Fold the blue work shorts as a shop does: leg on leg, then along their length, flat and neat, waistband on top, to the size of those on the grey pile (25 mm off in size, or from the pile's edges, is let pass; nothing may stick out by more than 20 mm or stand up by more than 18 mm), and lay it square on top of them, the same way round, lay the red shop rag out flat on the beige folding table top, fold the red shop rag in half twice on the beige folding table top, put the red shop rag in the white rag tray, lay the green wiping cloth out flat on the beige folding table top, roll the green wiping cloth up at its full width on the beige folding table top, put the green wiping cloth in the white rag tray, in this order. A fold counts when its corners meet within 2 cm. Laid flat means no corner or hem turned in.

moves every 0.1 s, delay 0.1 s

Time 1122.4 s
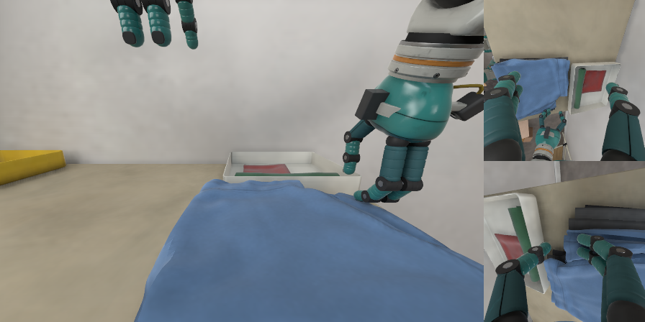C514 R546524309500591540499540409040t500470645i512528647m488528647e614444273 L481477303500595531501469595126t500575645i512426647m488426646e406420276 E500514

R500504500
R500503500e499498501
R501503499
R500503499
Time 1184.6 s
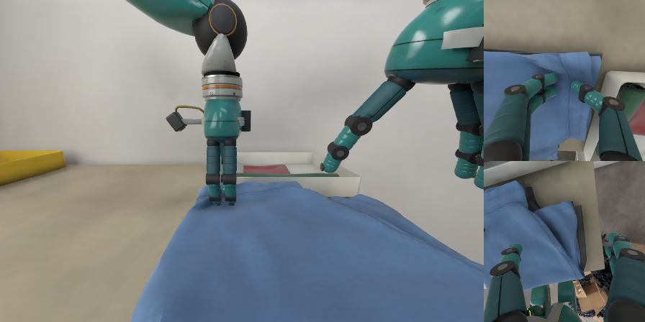C514 R545514293500598517598503482126t500425645i512574647m488574646e618449270 L493531314500600500500500600021t500519645i512481646m488482646e430437295 E500514

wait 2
L500500501t500503500m500500501
L499499501t500503501
hold
L500499500
L500498500
L500497500m500500499
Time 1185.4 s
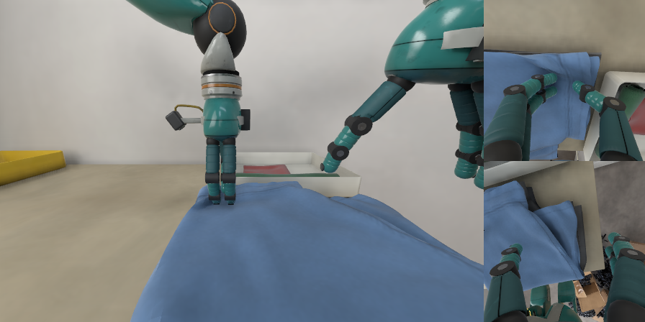C514 R545514293500598517598503482126t500425645i512574647m488574646e618449270 L493531314500600500500500600023t500521646i512481646m488481647e430437295 E500514

L500496500
L500495500t500499499
L500493500m500499500e501493497
L499490500
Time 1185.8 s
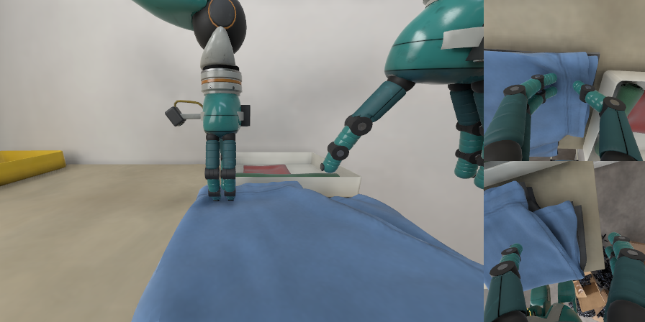C514 R545514293500598517598503482126t500425645i512574647m488574646e618449270 L493529314500600500500500600024t500522646i512481646m488482646e429436294 E500514

L499487500t500499500
L499485500
L499487500
L499490500
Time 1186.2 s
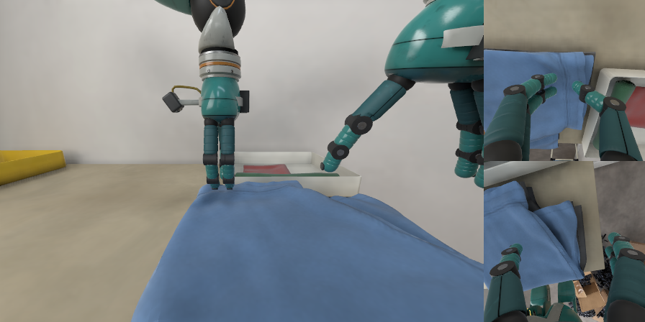C514 R545514293500598517598503482126t500425645i512574647m488574646e618449270 L492523314500600500500500600023t500520645i512481646m488481647e428432292 E500514

L500495500
hold
L500500500
hold
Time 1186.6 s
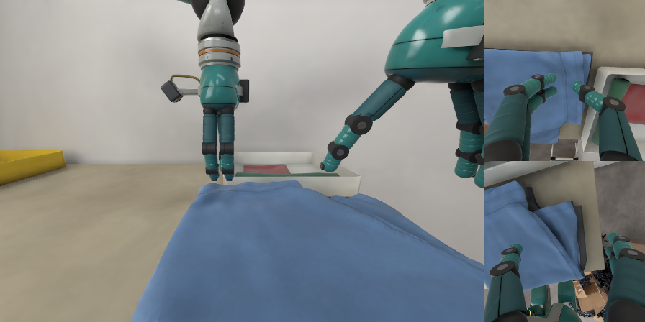C514 R545514293500598517598503482126t500425645i512574647m488574646e618449270 L492521314500600500500500600022t500520645i512481646m488481647e427431292 E500514

R500499500 L499500499t500504500i500496500m500495500
R500496500e500511503 L496498496t500513500i500487500m500487500
R500492500e502525506 L493495493t500521500i500479500m500479500
R500490500e501533508 L489493490t500526500i500474500m500474500e495496496
R500488500e499526507 L486493486t500527500i500472500m500472500
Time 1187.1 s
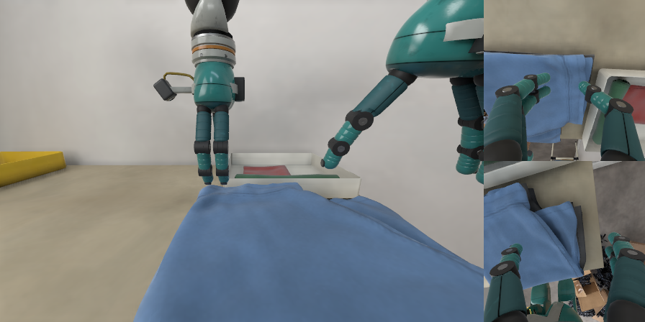C514 R545512293500598517598503482126t500425646i512574647m488574646e619454271 L490520311500600500500500600051t500535646i512467647m488467647e426431291 E500514

R500486499e498511504 L485490486t500528500i500473500m500473500
R499487499 L486491486t500528499i500472499m500472499
R499489500 L488494487t500520499i500480499
R500491500500502500500 L489497489t500510500
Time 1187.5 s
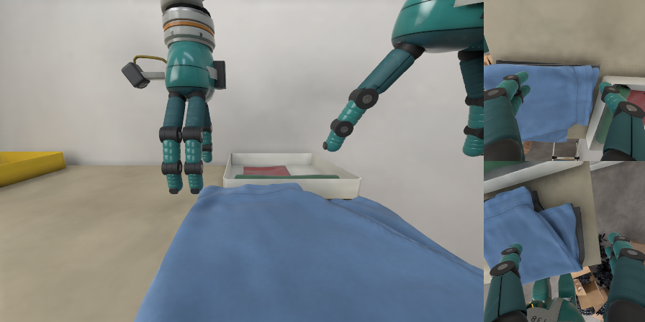C514 R545507293500598517598503482126t500425646i512574647m488574646e619461273 L484517305500600500500500600119t500569646i512433647m488433647e419427287 E500514

R500492500500507501500 L489499490t500504500m500496500
R500493500500512502500 L490500491t500501500
R499494501500515503500 L491499491
R499494501500516503500 L491499490
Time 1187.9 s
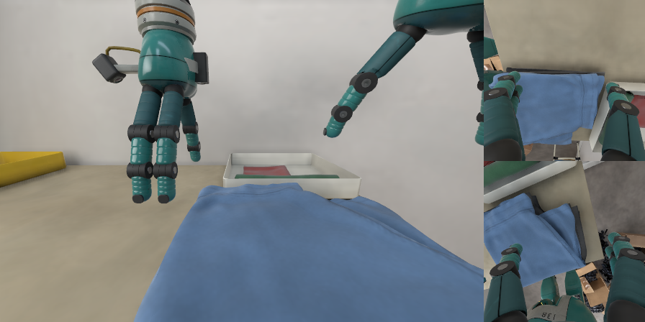C514 R545503293500598518595505470126t500425646i512574647m488574646e618459273 L479516301500600500500500600126t500575646i512426646m488425647e414426284 E500514

R499494500500515503500 L492500490
R498495500500515503500 L492500491
R498495500500516502500 L492500492
R498495500500515502500 L492500491
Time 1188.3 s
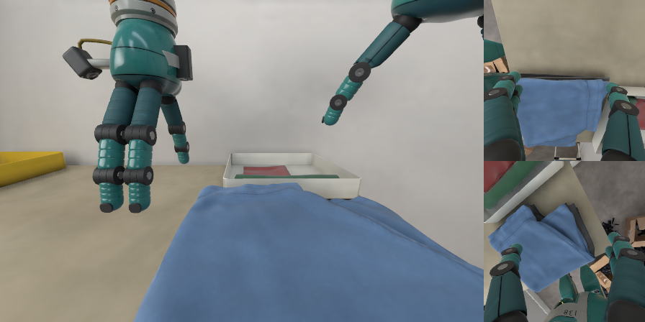C514 R544501293500598517585509448126t500425646i512574647m488574646e617458273 L475516297500600500500500600126t500575645i512426646m488426647e409426282 E500514

R498495500500515503500 L492500491e494497493
R498495500500515503500 L492500491
R498495500500515503500 L493500492
R497495500500515503500 L494500493
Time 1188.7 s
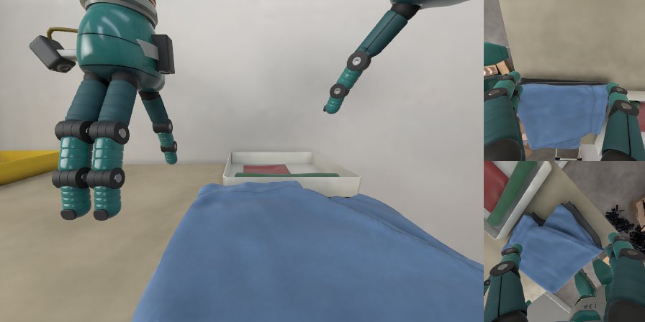C514 R544498293500598518570513430126t500425646i512574647m488574646e616456275 L472515293500600500500500600126t500575645i512426646m488426647e406424279 E500514

R496496500500515503500 L494501493
R496496500500516503500e496494503 L494500493
R497497500500516502500 L494500493
R497497500500515502500 L495500494
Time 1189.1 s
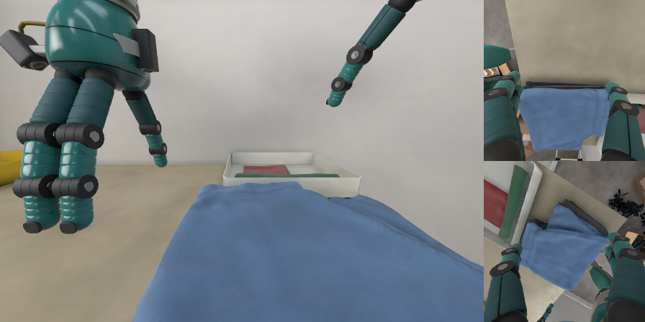C514 R542496293500598518550515415126t500425646i512574647m488574646e615455276 L469515290500600500500500600126t500575645i512426646m488426647e403424277 E500514

R496497500500515503500 L495500495
R496497500500515503500 L496499495
R496498500500515503500 L497499495
R496499500500515503500 L497500496
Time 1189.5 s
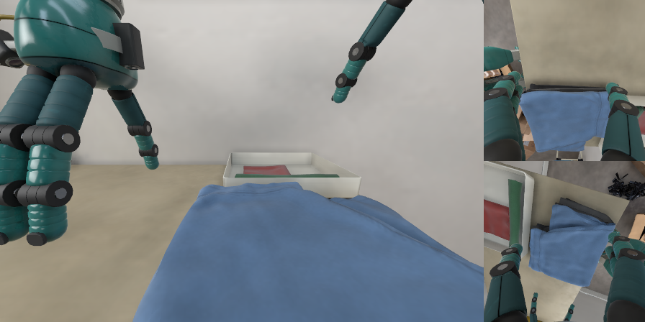C514 R540495293500598518529517406126t500425646i512574647m488574646e613453277 L467515287500600500500500600126t500575645i512426646m488426647e401424276 E500514

R495499500500515503500 L498500497
R495498501500515503500 L499500497
R496499500500512502500 L499500498
R498500500500509501500 L500500499
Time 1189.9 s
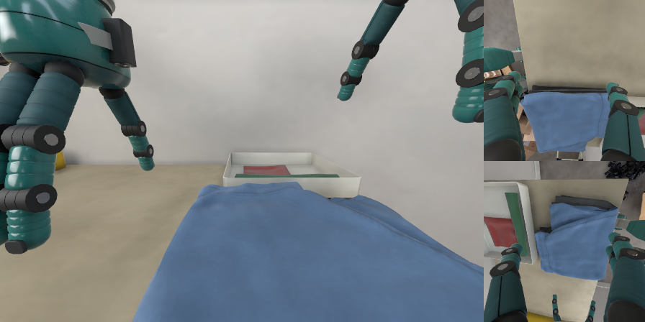C514 R539494293500598518505518402126t500425646i512574647m488574646e611453278 L466515286500600500500500600126t500575645i512426646m488426647e400424275 E500514

R499500500 L500500499
hold
hold
L502498506501497500500t500496500i500505500m500505500
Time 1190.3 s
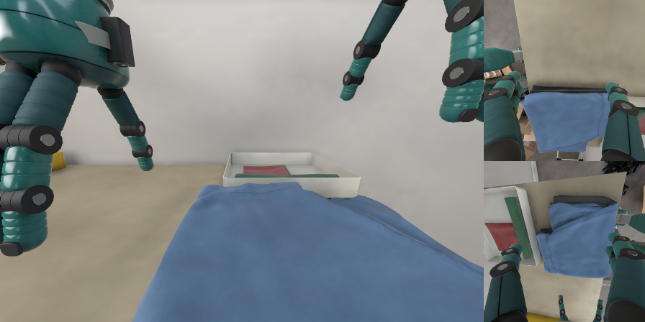C514 R538494293500598518500518402126t500425646i512574647m488574646e611453279 L466515286500600500500500600126t500575645i512426646m488426647e400424275 E500514

L505495512502493500500t500488500i500513500m500512500
L508492518502489499500t500488500
L509491521502487499500t500490500i500512500m500510500e509494501
Re502497498 L510491523503486499500t500493500i500512500m500510500
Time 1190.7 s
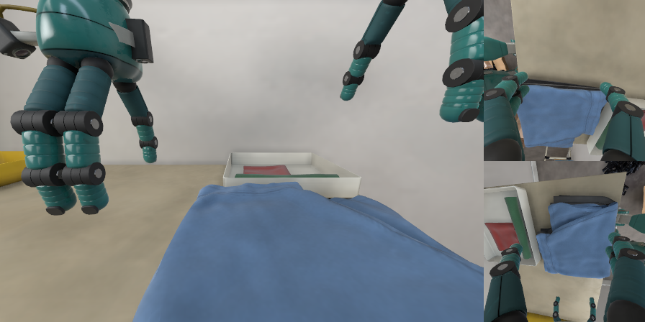C514 R538494293500598518500518402126t500425646i512574647m488574646e611453279 L469513292501600502487498599109t500564646i512438647m488437647e401424276 E500514

R500500500 L511491522503485499500t500494500i500512500m500511500
L511492522503485499500t500494499i500512500m500510499
L510495522503486499500t500494499i500512500m500510499
L511496522503486499500t500493500i500512500m500511500
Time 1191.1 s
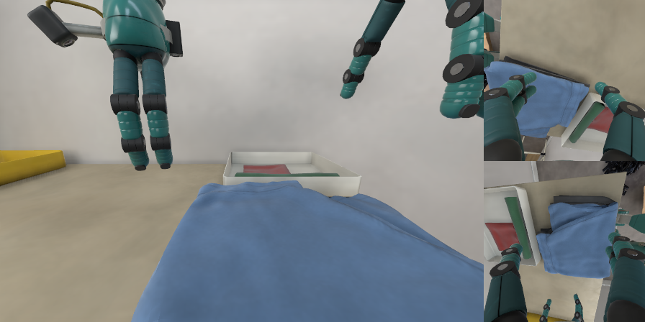C514 R538494293500598518500518402126t500425646i512574647m488574646e611451279 L474508302501600507466494594089t500556646i512452647m488449647e406421277 E500514

L511496522503485499500t500492500i500512500m500512500e516495506
L511498522503485499500t500491500i500512500m500512500
L511499523503486499500t500491500i500512500m500512500
L511500523503486499500t500491500i500512500m500512500
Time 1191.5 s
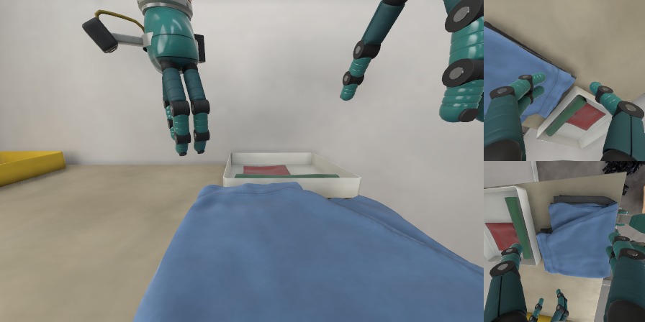C514 R538495293500598518500518402126t500425646i512574647m488574646e611451279 L478508312500599511445491583067t500547645i512465647m488462646e413420280 E500514

L512499524503485498500t500491500i500512500m500512500
L513500525501485498500t500489500i500510500m500512500e519502507
L514502525500486498500t500488500i500505500m500511500
L515504526501486498500t500488500i500504500m500505500
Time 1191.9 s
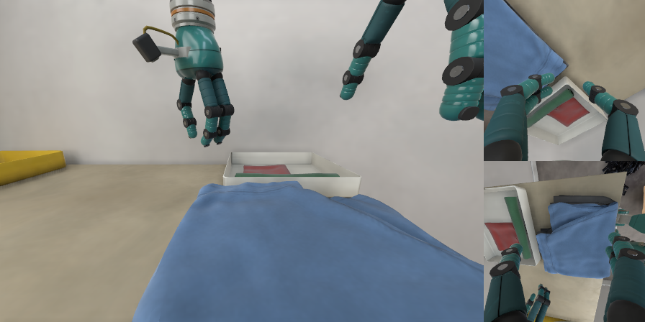C514 R538494293500598518500518402126t500425646i512574647m488574646e611451279 L484508323500599513428491569042t500536646i512478647m488476647e421421284 E500514

L516505527501486498500t500488500m500504500
L516507527500485498500t500499500
L517507527500485498500t500496499i500505499m500506499e525510511
L517508526501486498500t500498500i500501500m500501500
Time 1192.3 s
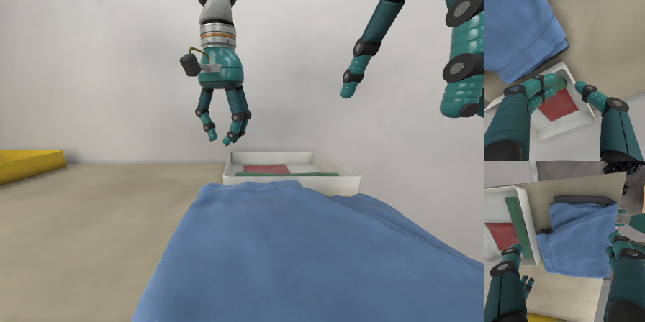C514 R538494293500598518500518402126t500425646i512574647m488574646e611451279 L491510335500599513414493551028t500526646i512481647m488481647e430425289 E500514

L516509524501486498500t500494499i500503499m500502499
L515511522500485498500t500498500i500498500m500498500
L514510522501485497500t500499500i500500499m500501500
L512511520501486498500t500496499i500503499m500503499
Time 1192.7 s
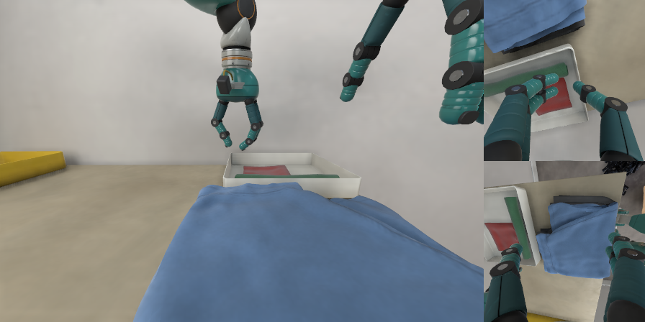C514 R538495293500598518500518402126t500425646i512574647m488574646e611451279 L498515345500599513405496530023t500522645i512483646m488482646e441432293 E500514

L510511518501486498500t500499500i500500501m500500501
L507511515500488498500t500495499i500502500m500502499e516512503
L505511513500491499500t500500501i500497501m500497501
L505510512500494499500
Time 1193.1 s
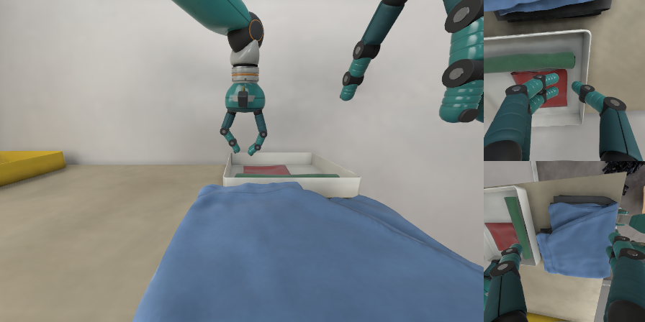C514 R538495293500598518500518402126t500425646i512574647m488574646e611451279 L502520353500599513401498511018t500519645i512484646m488484646e449439296 E500514

L505511512499497499500
L504513510499498500500
L504514509499498500500
L504515509499498500500
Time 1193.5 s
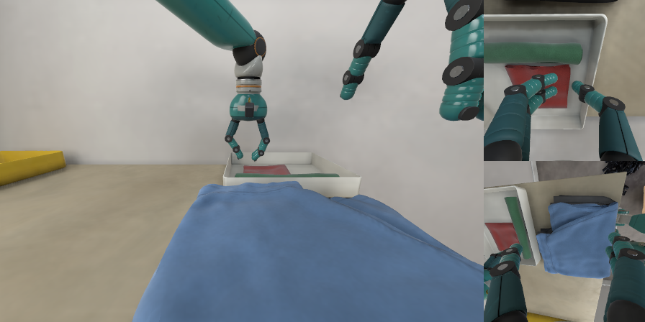C514 R538494293500598518500518402126t500425646i512574647m488574646e611451279 L504525357500599511400499505022t500520646i512481646m488481647e455446297 E500514

L503516508499498500500
L502517507499498499500
L502517505499498499500
L502515503499498500500
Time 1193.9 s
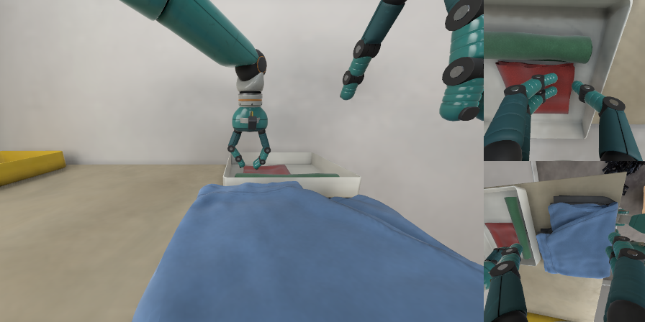C514 R538494293500598518500518402126t500425646i512574647m488574646e611451279 L505532361500600509400500502022t500520646i512481646m488481647e459455298 E500514

L501510502
L500505501500499500500
hold
hold
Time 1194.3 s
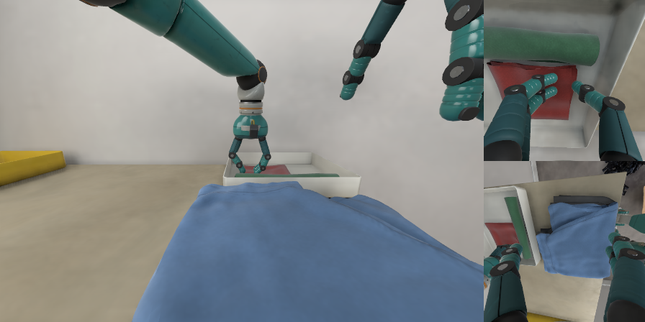C514 R538494293500598518500518402126t500425646i512574647m488574646e611451279 L505535361500600508400500500022t500520646i512481646m488481647e462460298 E500514

hold
L501501500t500504500i500496500m500496500
hold
L502502499499500500500i500496500
L503503499498500500500m500498500
L503503500
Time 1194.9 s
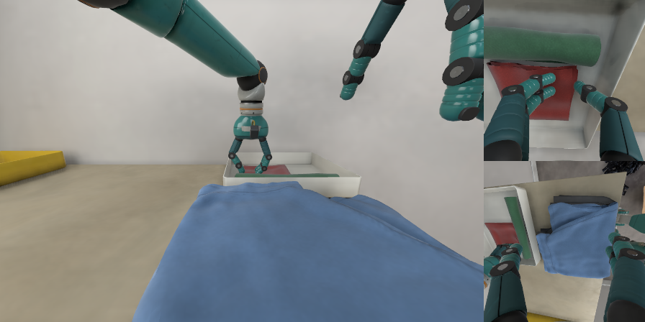C514 R538494293500598518500518402126t500425646i512574647m488574646e611451279 L506536361500600508400500500029t500524646i512478647m488478647e462461298 E500514

L503502500499500500500
L502502500499500500500
L501503500499500500500
hold
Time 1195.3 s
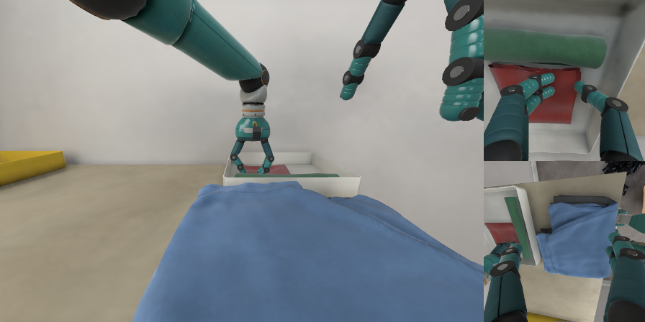C514 R538494293500598518500518402126t500425646i512574647m488574646e611451279 L507537361500600506400500500030t500524646i512477647m488477647e465464298 E500514

L501502500
hold
L500501500
hold
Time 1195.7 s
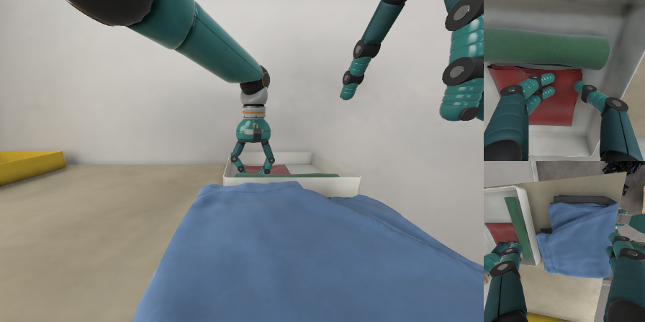C514 R538494293500598518500518402126t500425646i512574647m488574646e611451279 L507538361500600505400500500030t500524646i512477647m488477647e466465297 E500514

L500501500
hold
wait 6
L500501501
hold
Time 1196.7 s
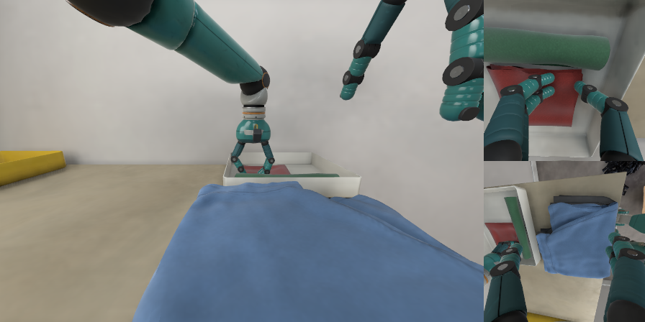C514 R538494293500598518500518402126t500425646i512574647m488574646e611451279 L507538361500600505400500500030t500524646i512477647m488477647e466465297 E500514

hold
hold
L501500500t500495500i500505500m500505500
L502500500
L503501500t500495500m500505500
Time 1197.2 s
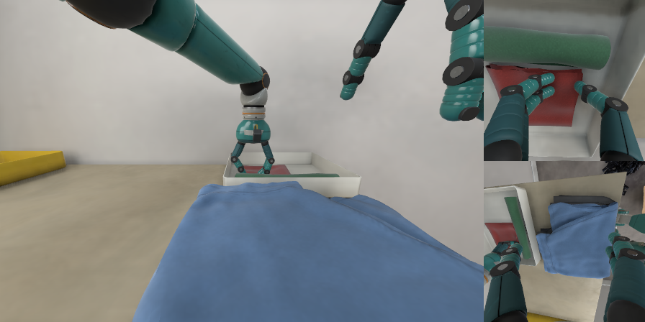C514 R538494293500598518500518402126t500425646i512574647m488574646e611451279 L508538361500600505400500500029t500523646i512478646m488478647e467466297 E500514

L503501500t500498500i500502500m500502500
Lt500496499i500503499m500503499
L502501499t500493497i500505498m500506498
Lt500491497i500506498m500507498
